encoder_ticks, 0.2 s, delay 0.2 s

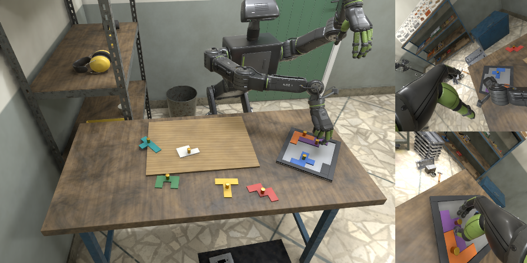R joints 98 -7 -92 55 67 -73 59, 608 108 894, -3 -1 -100, 99 10 -3, 29, tips 15 25 124, 24 69 125, 7 69 125, -10 40 64, -21 39 59. L joints 129 16 -66 47 75 -109 30, 533 151 1264, 0 -1 -100, -100 0 0, 96, tips 15 12 123, 21 -106 124, 4 -106 125, -13 -107 122, -28 -104 102. Torso joints 280. Base. Camera 1363 -599 1687, -75 17 -64, 22 98 -1
3160,1974,1006,2671,2816,1214,2721,29,15,25,124,24,69,125,7,69,125,-10,40,64,-21,39,59,3513,2226,1292,2587,2899,813,2387,96,15,12,123,21,-106,124,4,-106,125,-13,-107,122,-28,-104,102,280,0,0,2048

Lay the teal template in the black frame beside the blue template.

3233,2118,1000,2862,2840,1102,2870,28,15,24,124,24,69,125,7,69,125,-10,40,66,-21,39,59,3512,2226,1292,2589,2899,813,2389,96,15,12,123,21,-106,124,4,-106,125,-13,-107,122,-28,-104,102,280,0,0,2048
